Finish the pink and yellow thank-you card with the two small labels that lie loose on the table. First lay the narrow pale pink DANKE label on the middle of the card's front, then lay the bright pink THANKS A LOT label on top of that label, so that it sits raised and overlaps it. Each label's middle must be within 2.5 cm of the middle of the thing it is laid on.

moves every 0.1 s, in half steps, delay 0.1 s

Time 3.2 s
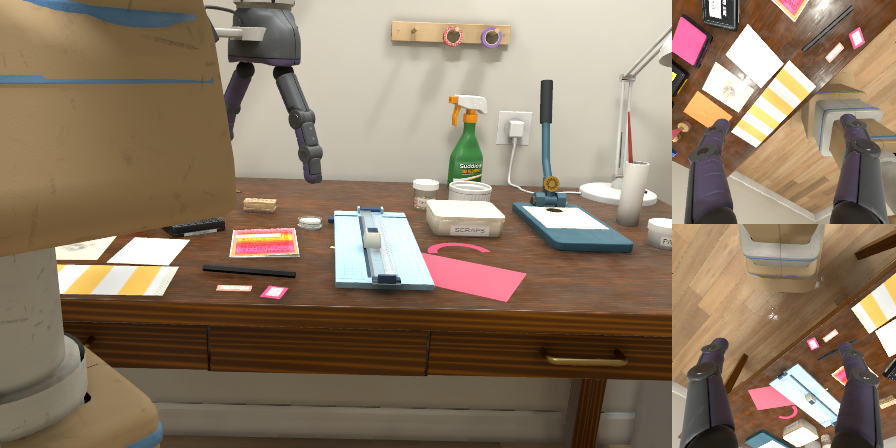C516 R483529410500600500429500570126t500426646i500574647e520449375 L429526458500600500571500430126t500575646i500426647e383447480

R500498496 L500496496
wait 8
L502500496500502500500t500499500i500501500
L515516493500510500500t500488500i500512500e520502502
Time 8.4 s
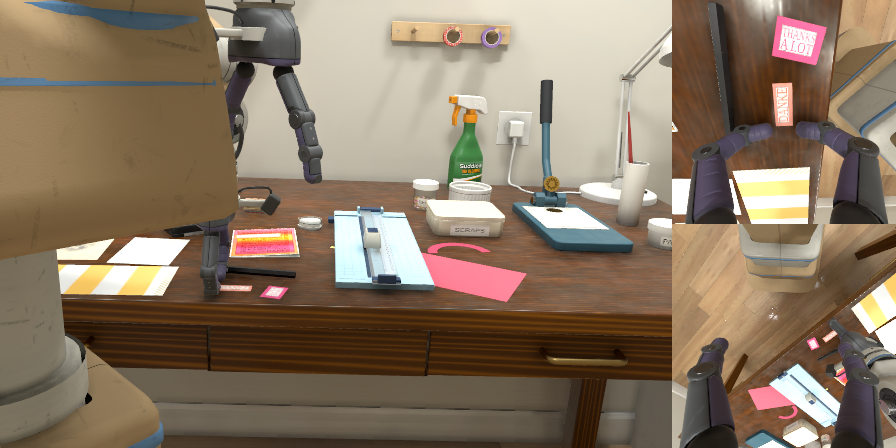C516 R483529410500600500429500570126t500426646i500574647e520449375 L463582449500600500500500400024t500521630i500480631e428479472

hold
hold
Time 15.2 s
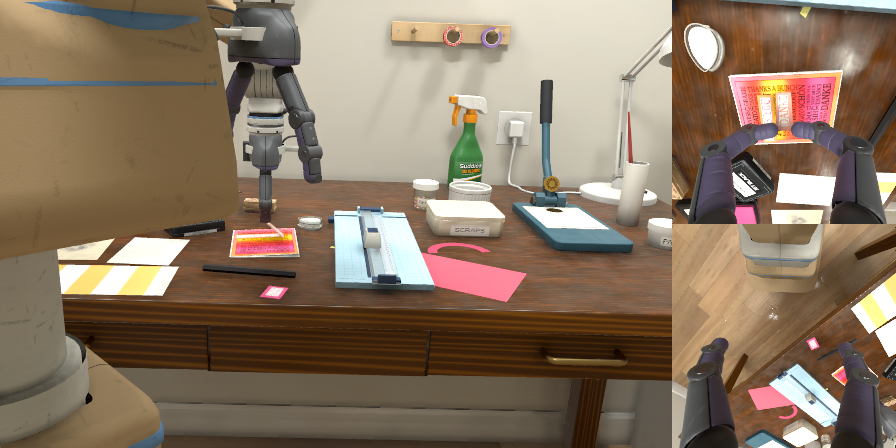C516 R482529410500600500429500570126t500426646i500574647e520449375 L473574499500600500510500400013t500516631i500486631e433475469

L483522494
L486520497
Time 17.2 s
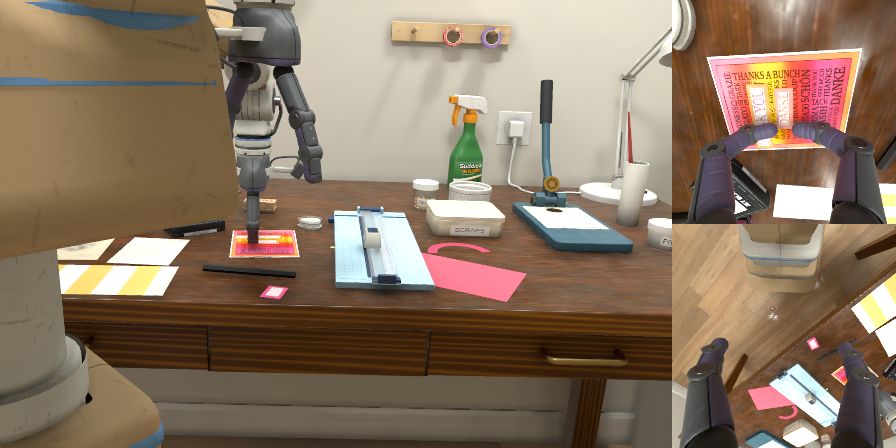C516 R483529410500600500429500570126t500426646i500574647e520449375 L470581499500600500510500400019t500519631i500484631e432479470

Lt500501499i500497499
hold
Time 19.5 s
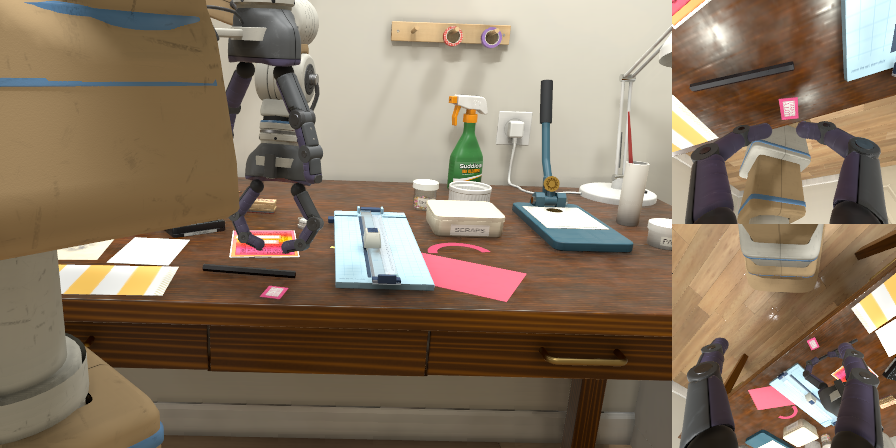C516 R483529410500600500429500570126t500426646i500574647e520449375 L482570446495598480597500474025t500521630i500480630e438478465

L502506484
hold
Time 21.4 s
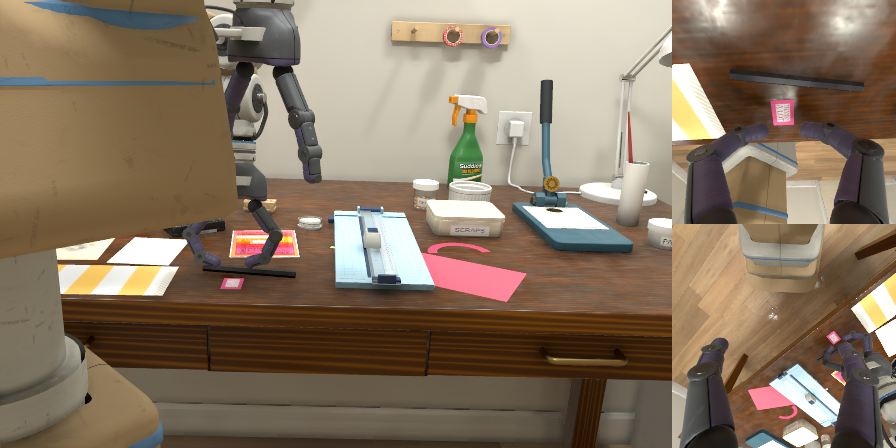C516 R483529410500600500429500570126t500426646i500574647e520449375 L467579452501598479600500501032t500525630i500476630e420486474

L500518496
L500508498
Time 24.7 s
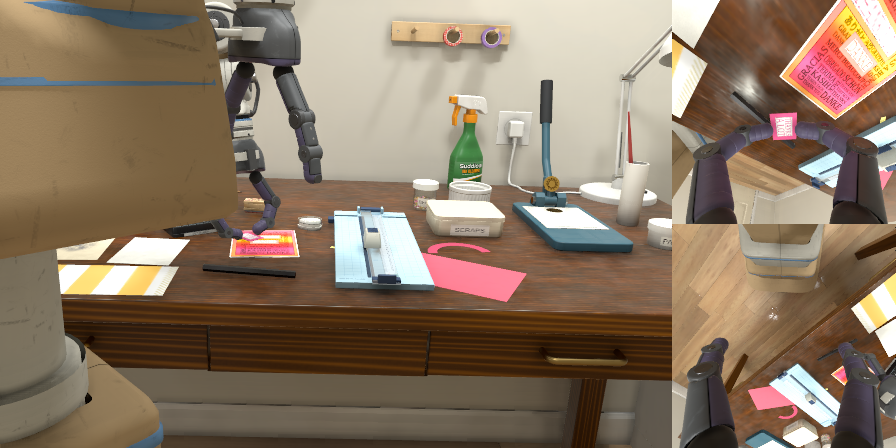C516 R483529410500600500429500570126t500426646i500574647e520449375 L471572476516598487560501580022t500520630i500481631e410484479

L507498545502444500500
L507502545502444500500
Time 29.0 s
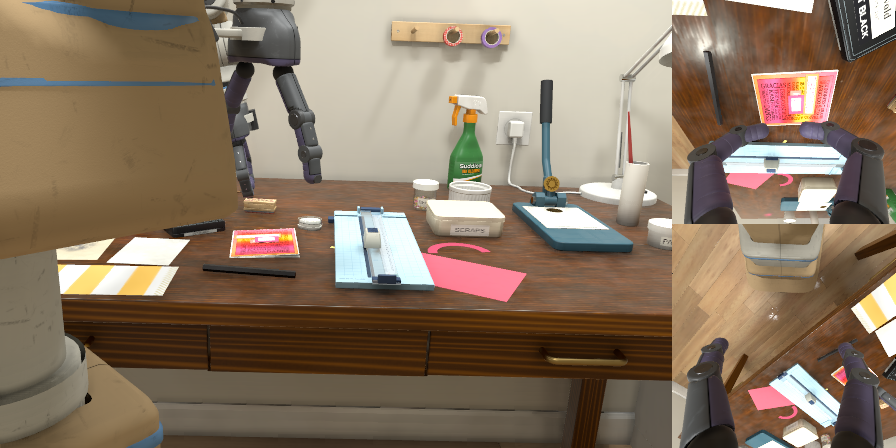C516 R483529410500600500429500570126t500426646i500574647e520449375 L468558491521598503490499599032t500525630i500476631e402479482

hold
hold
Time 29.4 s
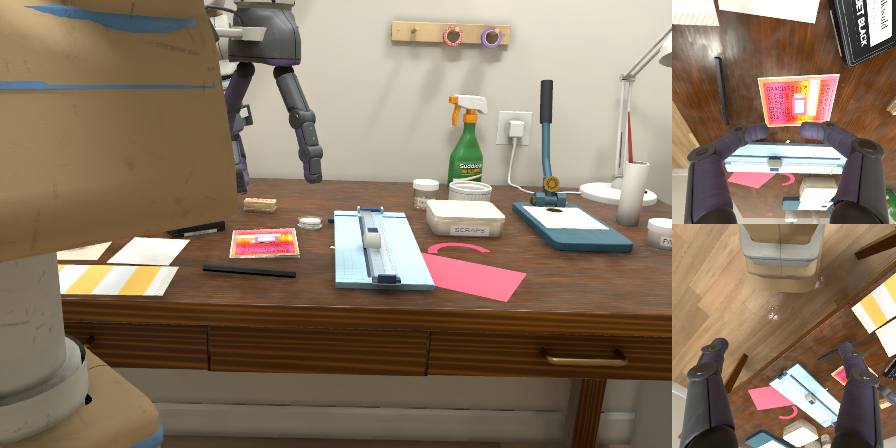C516 R483529410500600500429500570126t500426646i500574647e520449375 L467558491521598502490500600032t500525630i500476631e401479482

hold
hold
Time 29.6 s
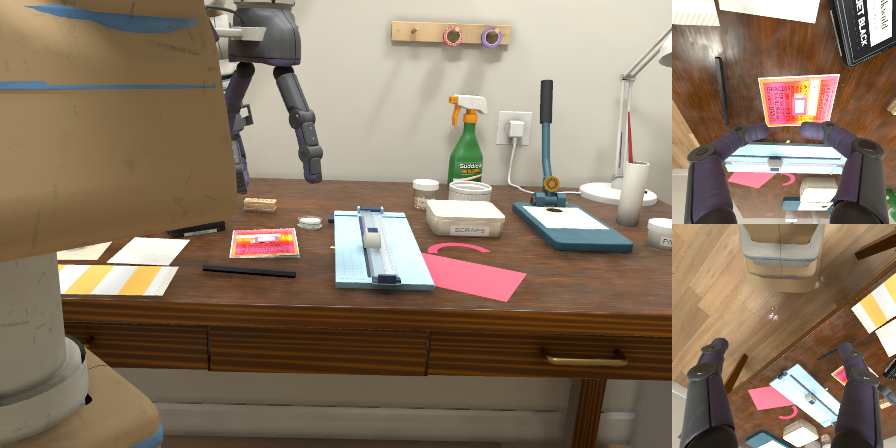C516 R483529410500600500429500570126t500426646i500574647e520449375 L467558491521598502490500600032t500525630i500476631e402479482

hold
hold
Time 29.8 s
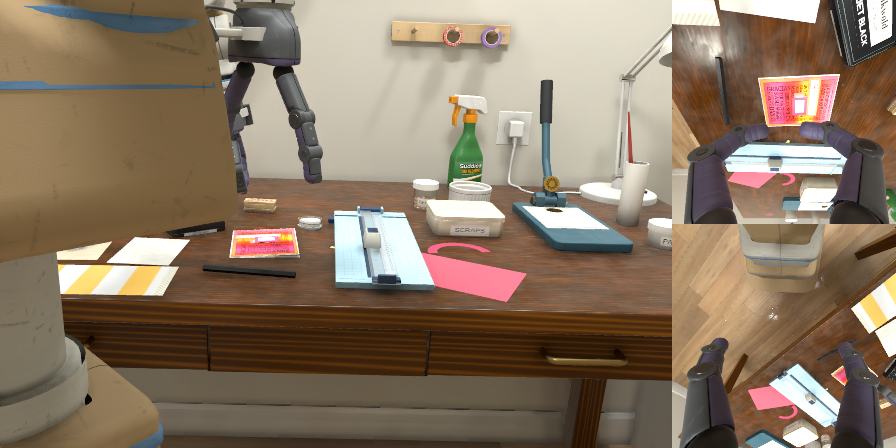C516 R483529410500600500429500570126t500426646i500574647e520449375 L467558491521598502490500600032t500525630i500476631e402479482

hold
hold
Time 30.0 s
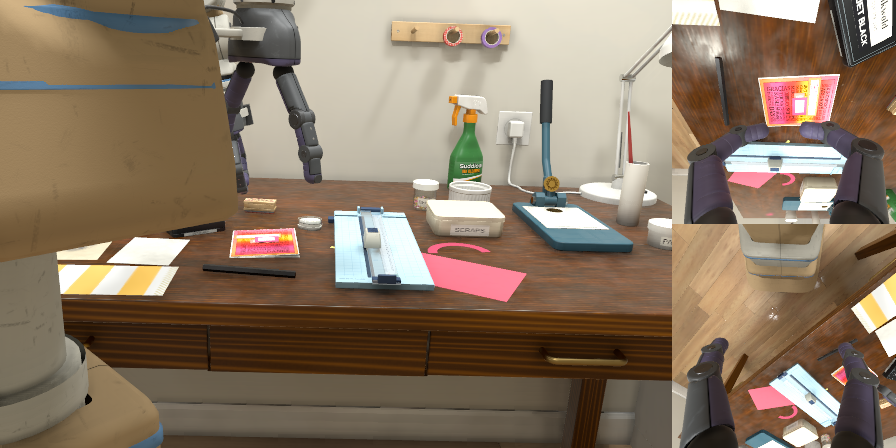C516 R483529410500600500429500570126t500426646i500574647e520449375 L467558491521598502490500600032t500525630i500476631e402479482

done
